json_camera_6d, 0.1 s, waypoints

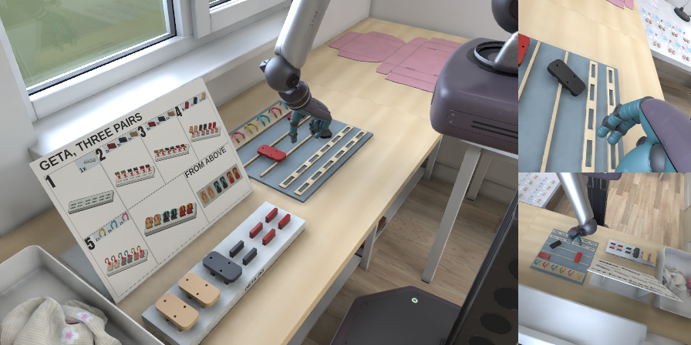R 118 -96 1116, -10 74 66, 85 -28 44, 52, tips 15 13 124, 24 80 125, 6 80 125, -10 40 66, -22 39 60. Base. Camera 703, 0 -79 -61
{"arm": {"position": [0.118, -0.096, 1.116], "rotation": [-0.511, -0.608, 0.607, 0.853, -0.278, 0.441], "gripper": 0.052, "thumb": [0.015, 0.013, 0.124], "index": [0.024, 0.080, 0.125], "middle": [0.006, 0.080, 0.125], "ring": [-0.010, 0.040, 0.066], "little": [-0.022, 0.039, 0.060]}, "base": [0.000, 0.000, 0.000]}

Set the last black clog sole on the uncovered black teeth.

{"arm": {"position": [0.140, -0.124, 1.151], "rotation": [-0.482, -0.627, 0.613, 0.870, -0.256, 0.422], "gripper": 0.052, "thumb": [0.015, 0.013, 0.124], "index": [0.024, 0.081, 0.125], "middle": [0.006, 0.080, 0.125], "ring": [-0.010, 0.041, 0.066], "little": [-0.021, 0.039, 0.060]}, "base": [0.000, 0.000, 0.000]}
